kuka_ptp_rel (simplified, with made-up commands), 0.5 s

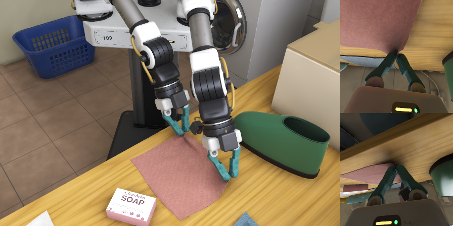R joints -20 52 22 74 -23 26 7, 562 174 891, 39 36 -85, -64 77 3, 1. L joints -4 58 -16 60 -5 33 27, 692 285 896, 48 29 -83, -45 89 6, 1. Torso joints 600. Camera 1158 204 1467, -75 -8 -66, -10 99 1

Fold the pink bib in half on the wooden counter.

R: PTP_REL {A1 10.71, A2 -0.67, A3 7.85, A4 -0.65, A5 9.64, A6 1.17, A7 -0.36}
R: GRIP(0.0)
L: PTP_REL {A1 -4.65, A2 -2.26, A3 -1.79, A4 3.42, A5 -10.05, A6 -8.38, A7 -12.62}
L: GRIP(1.8)
